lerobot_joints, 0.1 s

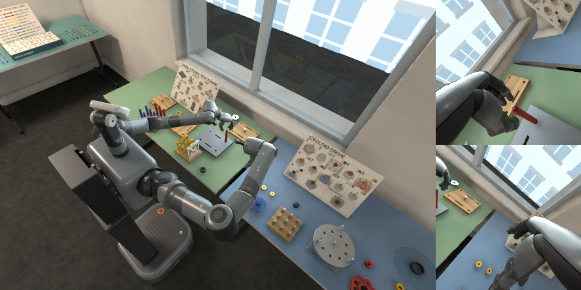R joints 69 108 -66 105 -83 54 -162, 539 -361 304, 0 0 -100, 100 0 0, 96, tips 17 -13 122, 29 106 123, 6 107 125, -18 107 121. L joints 53 17 -41 79 32 -70 24, 690 -30 155, 4 0 -100, -88 48 -3, 33, tips 16 -22 124, 26 -72 125, 6 -71 125, -13 -40 65. Torso joints 591. Base. Camera -96 -644 1207, 48 41 -78, 68 -73 3
{"right_j1.pos": 69.5, "right_j2.pos": 108.4, "right_j3.pos": -65.7, "right_j4.pos": 105.5, "right_j5.pos": -82.9, "right_j6.pos": 53.6, "right_j7.pos": -161.6, "right_grip.pos": 100, "right_thumb_x.pos": 16.9, "right_thumb_y.pos": -12.6, "right_thumb_z.pos": 122.0, "right_index_x.pos": 29.1, "right_index_y.pos": 106.0, "right_index_z.pos": 123.5, "right_middle_x.pos": 5.6, "right_middle_y.pos": 106.9, "right_middle_z.pos": 124.6, "right_ring_x.pos": -18.0, "right_ring_y.pos": 106.8, "right_ring_z.pos": 121.1, "left_j1.pos": 53.5, "left_j2.pos": 16.8, "left_j3.pos": -41.4, "left_j4.pos": 78.7, "left_j5.pos": 32.5, "left_j6.pos": -69.8, "left_j7.pos": 24.2, "left_grip.pos": 34, "left_thumb_x.pos": 16.4, "left_thumb_y.pos": -22.2, "left_thumb_z.pos": 123.5, "left_index_x.pos": 25.8, "left_index_y.pos": -71.6, "left_index_z.pos": 124.8, "left_middle_x.pos": 5.6, "left_middle_y.pos": -71.2, "left_middle_z.pos": 125.0, "left_ring_x.pos": -13.1, "left_ring_y.pos": -40.3, "left_ring_z.pos": 64.9, "t1.pos": 590.6, "forward.pos": 0.0, "left.pos": 0.0, "turn_left.pos": 0.0}

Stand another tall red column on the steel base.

{"right_j1.pos": 69.5, "right_j2.pos": 108.4, "right_j3.pos": -65.6, "right_j4.pos": 105.5, "right_j5.pos": -83.0, "right_j6.pos": 53.8, "right_j7.pos": -161.4, "right_grip.pos": 100, "right_thumb_x.pos": 16.8, "right_thumb_y.pos": -12.6, "right_thumb_z.pos": 122.0, "right_index_x.pos": 29.1, "right_index_y.pos": 105.9, "right_index_z.pos": 123.5, "right_middle_x.pos": 5.6, "right_middle_y.pos": 106.9, "right_middle_z.pos": 124.6, "right_ring_x.pos": -18.0, "right_ring_y.pos": 106.8, "right_ring_z.pos": 121.1, "left_j1.pos": 52.3, "left_j2.pos": 21.2, "left_j3.pos": -37.8, "left_j4.pos": 86.1, "left_j5.pos": 35.1, "left_j6.pos": -75.2, "left_j7.pos": 22.9, "left_grip.pos": 35, "left_thumb_x.pos": 16.5, "left_thumb_y.pos": -22.0, "left_thumb_z.pos": 123.6, "left_index_x.pos": 25.5, "left_index_y.pos": -71.9, "left_index_z.pos": 124.8, "left_middle_x.pos": 5.6, "left_middle_y.pos": -71.3, "left_middle_z.pos": 125.0, "left_ring_x.pos": -13.2, "left_ring_y.pos": -40.3, "left_ring_z.pos": 66.9, "t1.pos": 590.5, "forward.pos": 0.0, "left.pos": 0.0, "turn_left.pos": 0.0}
